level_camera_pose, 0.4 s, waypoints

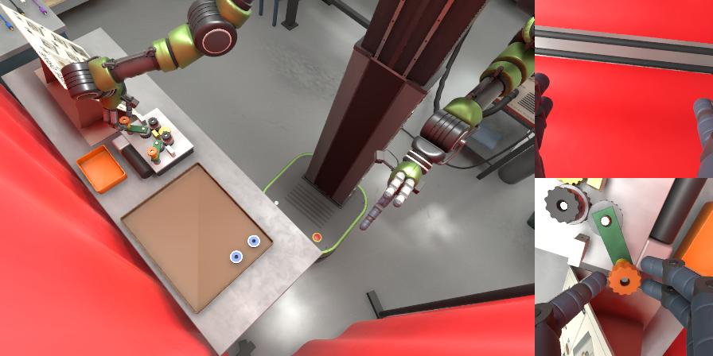R -388 889 614, -2 100 -6, -35 -6 -94, 31, tips 0 -25 145, 12 24 147, -12 23 147. L 275 642 236, -66 -7 -75, -5 100 -5, 126, tips 0 75 145, 12 -74 147, -12 -74 147. Base. Camera 1857, 6 90 43, 100 -7 0
R403722404498600494465494406031t500500500i500500500m500500500 L569660309434493425495600495126t500500500i500500500m500500500 B500500500

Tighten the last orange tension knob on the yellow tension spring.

R403722404498600494465493406018t500506500i500492500m500492500 L569660309433494426496600495126
